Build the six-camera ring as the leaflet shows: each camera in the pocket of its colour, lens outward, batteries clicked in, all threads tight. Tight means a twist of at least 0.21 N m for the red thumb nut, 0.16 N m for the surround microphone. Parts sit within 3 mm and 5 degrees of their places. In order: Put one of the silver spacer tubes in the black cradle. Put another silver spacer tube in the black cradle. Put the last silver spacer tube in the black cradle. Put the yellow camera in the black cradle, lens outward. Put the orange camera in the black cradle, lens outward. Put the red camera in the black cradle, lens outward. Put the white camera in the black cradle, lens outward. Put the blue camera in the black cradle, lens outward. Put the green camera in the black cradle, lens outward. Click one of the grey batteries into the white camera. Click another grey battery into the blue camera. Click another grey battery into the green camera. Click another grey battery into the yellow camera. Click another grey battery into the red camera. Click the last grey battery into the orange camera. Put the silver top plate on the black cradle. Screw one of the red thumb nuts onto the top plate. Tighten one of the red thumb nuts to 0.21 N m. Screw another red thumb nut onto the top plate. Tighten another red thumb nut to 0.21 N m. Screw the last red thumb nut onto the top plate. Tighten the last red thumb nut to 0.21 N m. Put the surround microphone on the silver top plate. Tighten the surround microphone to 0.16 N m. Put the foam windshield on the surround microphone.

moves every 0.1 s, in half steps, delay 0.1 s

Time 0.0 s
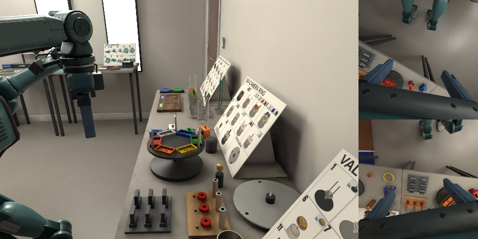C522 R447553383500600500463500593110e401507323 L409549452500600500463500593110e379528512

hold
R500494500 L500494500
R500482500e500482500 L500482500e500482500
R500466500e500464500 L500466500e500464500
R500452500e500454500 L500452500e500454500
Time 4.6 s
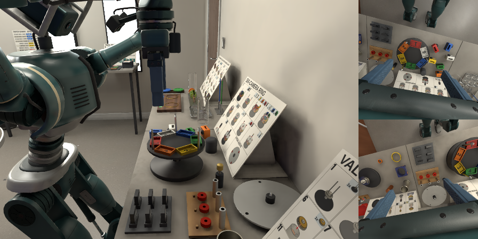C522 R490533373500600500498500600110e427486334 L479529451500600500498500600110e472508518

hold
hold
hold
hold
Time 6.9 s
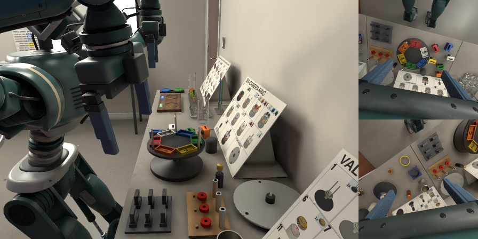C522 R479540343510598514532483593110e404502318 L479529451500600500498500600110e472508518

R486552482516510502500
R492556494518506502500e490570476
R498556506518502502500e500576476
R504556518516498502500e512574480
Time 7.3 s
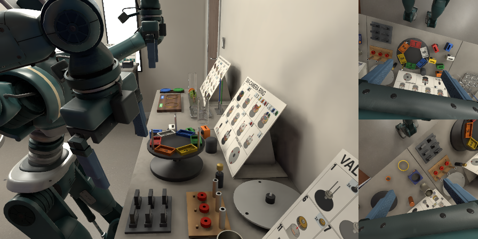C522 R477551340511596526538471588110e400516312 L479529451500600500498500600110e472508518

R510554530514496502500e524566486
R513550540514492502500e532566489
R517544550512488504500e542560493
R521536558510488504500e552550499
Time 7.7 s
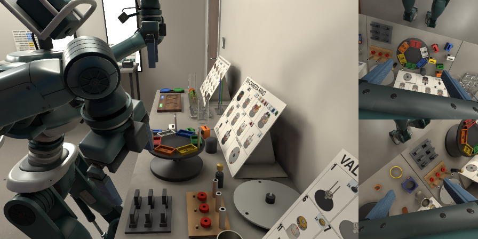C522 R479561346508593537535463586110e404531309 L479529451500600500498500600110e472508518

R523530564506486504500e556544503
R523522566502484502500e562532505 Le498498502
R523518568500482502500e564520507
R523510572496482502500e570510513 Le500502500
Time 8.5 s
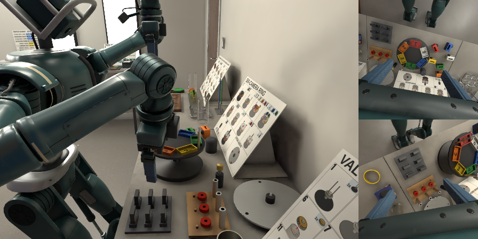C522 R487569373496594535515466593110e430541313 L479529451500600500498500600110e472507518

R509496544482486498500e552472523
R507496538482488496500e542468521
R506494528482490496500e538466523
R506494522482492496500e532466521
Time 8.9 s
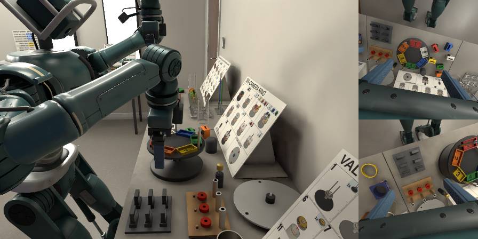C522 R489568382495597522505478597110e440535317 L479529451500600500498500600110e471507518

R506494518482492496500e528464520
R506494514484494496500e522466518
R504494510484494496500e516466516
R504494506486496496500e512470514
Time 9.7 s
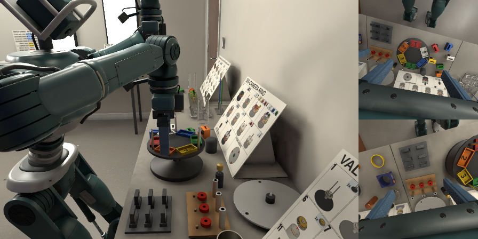C522 R491566386499600502498498600110e449523324 L479529451500600500498500600110e471507518

R500500500498500500500
hold
hold
R512510504500500500460 L504508510500498500460e496498514
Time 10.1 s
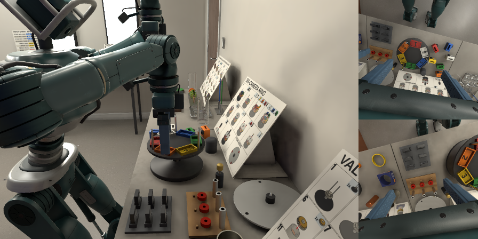C522 R491566386500600500497500600110e449522325 L479529451500600500498500600110e471507518

R526522510500500500460 L508516524500490500460e485490532
R548542521500500500460 L513528542500472500460e471480556
R568558531500500500460 L517538558500448500460e455468573
R585574537500500498460 L523548572500424500460e445468579
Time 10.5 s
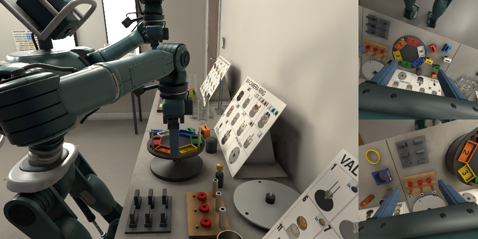C522 R498572389500600500497500600083e453523327 L481533457500600500484500599086e468505525

R593584542500500498460 L527556580500406500460e451490577
R593586542500502498462 L529558582500396500500e461510571
R587582539 L529556582500396500500e467522567
R569574533 L525558584500396500500e465524563
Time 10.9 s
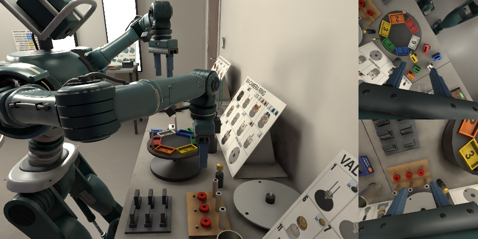C522 R517589397500600500498500600047e466528339 L487545474500600500425500566050e459503540

R550564525 L523562582500396500500e465528559
R526546514 L525562582500396500500e465528553
R510532506 L527562584500396500500
R502516500 L527558584502396500500
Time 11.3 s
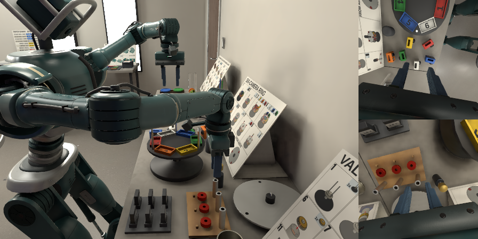C522 R525600402500600500498500600032e473534349 L492558492500600499400500497042e451508553

L527552580502396500500
L525550576502404498500
R500500500 L519548570500418498500
L517544560500438500500
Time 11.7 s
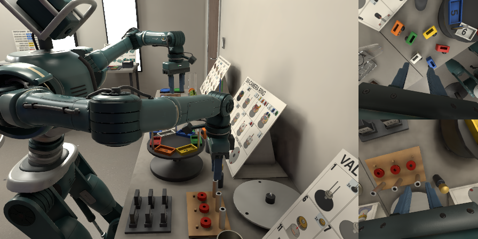C522 R525602402500600500498500600032e473535349 L497569508500600500426500433042e445515561

L515538552500458500500
L513528536502478500500
L508518524
L502508512
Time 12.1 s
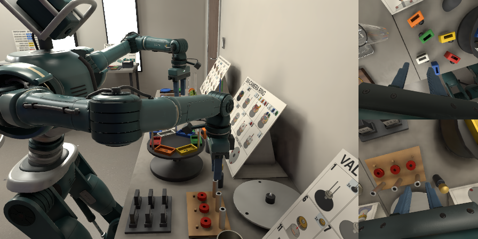C522 R525602402500600500498500600032e473535349 L500576518500600500447500415042e441520565

L500502504
hold
hold
hold
R500510500
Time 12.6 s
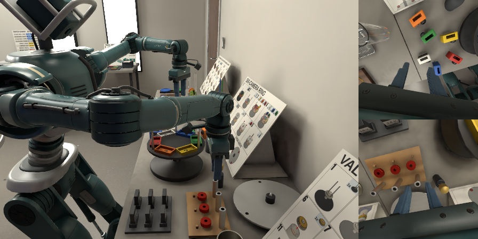C522 R525602402500600500498500600032e473535349 L500577519500600501447500415042e441520565

R498522498 L500500500
R498540496
R500548496
R500540498
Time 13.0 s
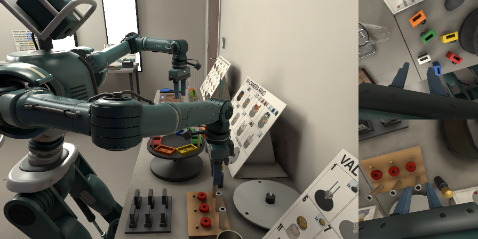C522 R525608401500600500498500600032e473537349 L500577519500600501447500415042e441520565

R500526502
hold
R500504500
hold
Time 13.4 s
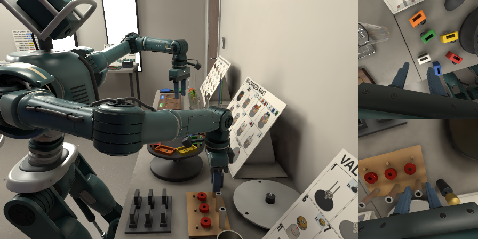C522 R525612401500600500498500600032e474540350 L500577519500600501447500416042e441520565

R500500500500500500476
hold
hold
hold
hold
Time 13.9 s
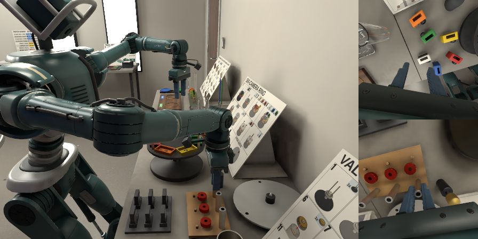C522 R525612401500600500498500600016e473540350 L500577519500600501447500415042e441520565

hold
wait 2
R498486500
R498470500
R492444506
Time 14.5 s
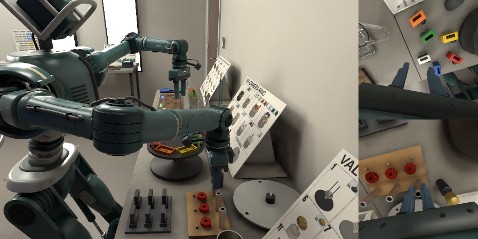C522 R525611401500600500498500600015e473540349 L500577519500600501447500415042e441520565

R484424516e494458494
R461414535e498450502
R439416555
R427428571
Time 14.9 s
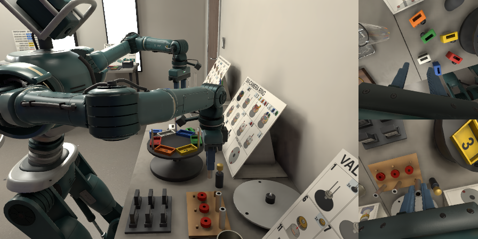C522 R520595406501600500498500600015e472532348 L500577519500600501447500415042e441520565

R425436581500500502500
R426442593
R430444601
R442450607
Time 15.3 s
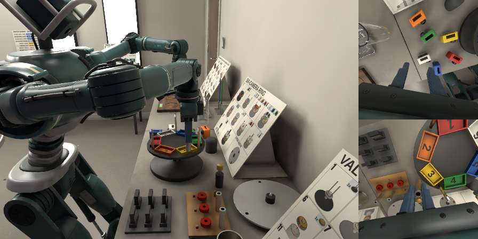C522 R504582424500600500498500600015e474524354 L500577519500600501447500415042e441520565

R456452613e521464590
R472454618e516464600
R482456616
R490464612
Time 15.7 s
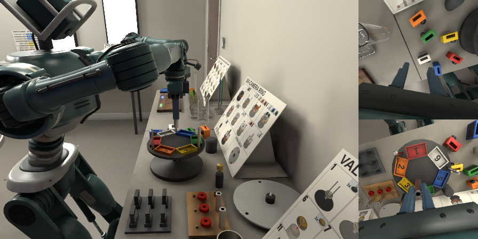C522 R496572447500600500498500600015e478517372 L500577519500600501447500415042e441520565

R494474602
R499484584
R501494564
R501504536
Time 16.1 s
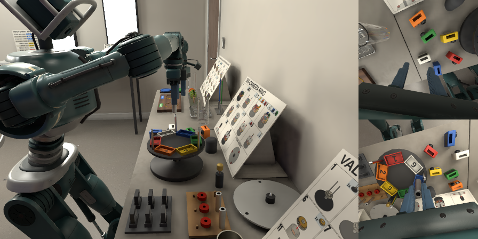C522 R494567467500600500498500600015e478515392 L500577519500600501447500415042e441520565

R500512512
R500510500
hold
hold
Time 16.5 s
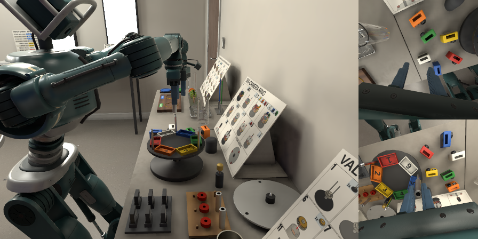C522 R494568470500600500498500600015e478516397 L500577519500600501447500416042e441520565

R502504498
R504508496
R504514496
R502514498
R502514500
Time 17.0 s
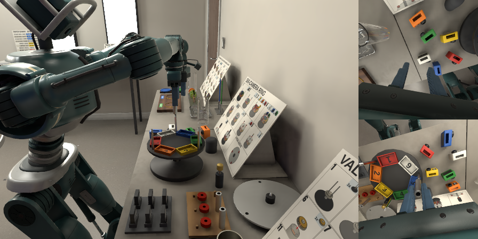C522 R495570470500600500498500600015e479517396 L500577519500600501447500415042e441520565

R500514500
R500510500
hold
hold
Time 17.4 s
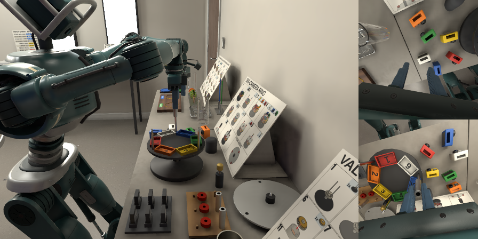C522 R495573470500600500498500600015e479518396 L500577519500600501447500415042e441520565

hold
R500520500
R500540500
R500554498
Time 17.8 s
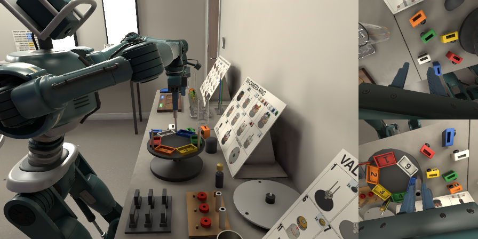C522 R495575470500600500498500600015e479518396 L500577519500600501447500415042e441520565

R502552496
R502548496
R502540496
R502530496
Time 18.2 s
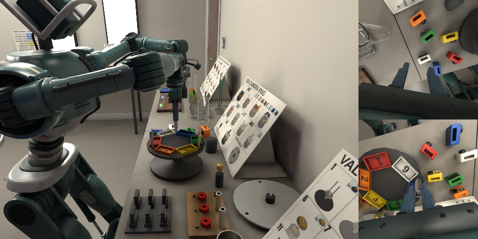C522 R495586470500600501498499600015e481524396 L500577519500600501447500415042e441520566

R502522496
R502512498
hold
hold
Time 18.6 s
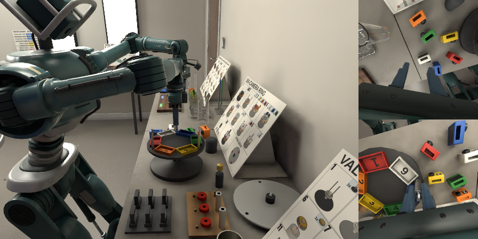C522 R495589470500600500498500600015e481526396 L500577519500600501447500416042e441520566

hold
R502500496500500500515
R502500496500500500513
hold
hold
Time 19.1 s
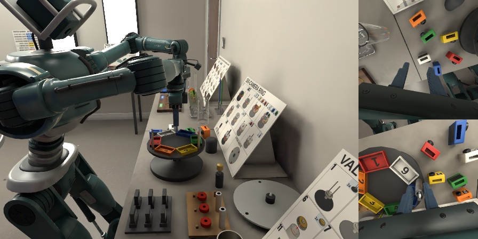C522 R495590469500600500498500600027e481526396 L500577519500600501447500416042e441520565

hold
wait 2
R498486500
R498470500
R500442498
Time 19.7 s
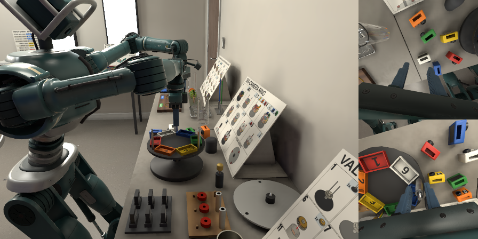C522 R495589469500600500498500600028e481526396 L500577519500600501447500415042e441520565

R502420490500500500504e490454492
R513410466
R521418438
R534446407
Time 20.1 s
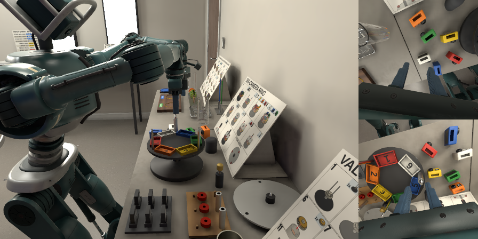C522 R496574467500600500498500600032e479518393 L500577519500600501447500415042e441520565

R540478387
R544510379
R544532381
R542548387e487528414
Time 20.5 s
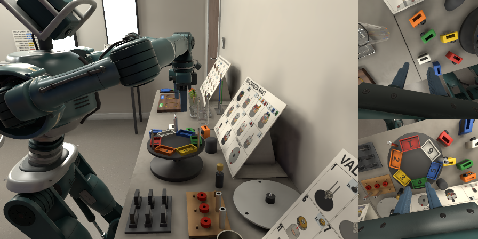C522 R504567445500600501498499600032e478516374 L500577519500600501447500415042e441520565

R542554389e481526418
R542556387
R540554387
R538560387
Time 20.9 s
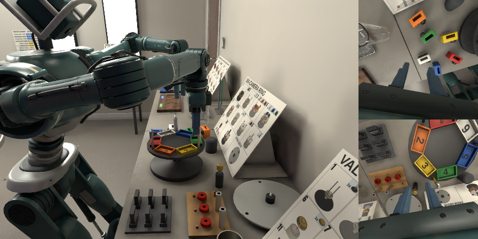C522 R513578421500600501498499600032e475523356 L500577519500600501447500415042e441520566

R536564391
R534564399
R532560406
R527550426
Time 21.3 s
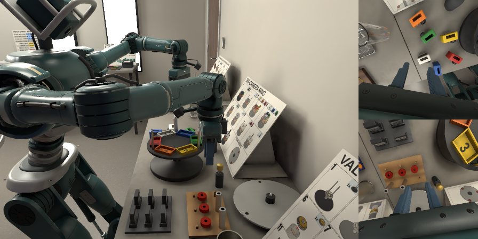C522 R520591399500600501498499600032e469530344 L500577519500600501447500416042e441520566

R521542446
R514534470
R506526490
R502512500
